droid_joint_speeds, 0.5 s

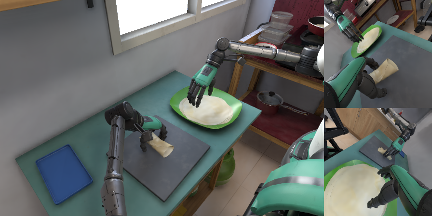R joints 68 60 -60 94 108 -76 -63, 488 -222 77, 0 0 -100, 1 100 0, 88, tips 14 -4 125, 21 99 126, 4 99 126, -13 99 122, -27 97 106. L joints 67 37 -63 87 95 -73 -56, 505 67 29, 0 0 -100, 10 100 0, 64, tips 15 -8 124, 23 -86 125, 6 -86 125, -10 -40 66, -21 -39 59. Torso joints 229. Base. Camera 150 411 611, 51 -57 -65, -74 -67 0

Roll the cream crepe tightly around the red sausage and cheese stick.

[0.00, 0.00, 0.00, 0.00, 0.00, 0.00, 0.00, 0.08, 0.000, 0.000, 0.000, 0.000, 0.000, 0.000, 0.000, 0.000, 0.000, 0.000, 0.000, 0.000, 0.000, 0.000, 0.000, -0.12, 0.10, 0.08, 0.13, 0.03, 0.20, 0.14, 0.40, 0.000, -0.007, 0.000, 0.000, 0.008, 0.000, 0.000, 0.005, 0.000, 0.000, 0.000, 0.000, 0.000, 0.000, 0.000, 0.000, 0.000, 0.000, 0.000]
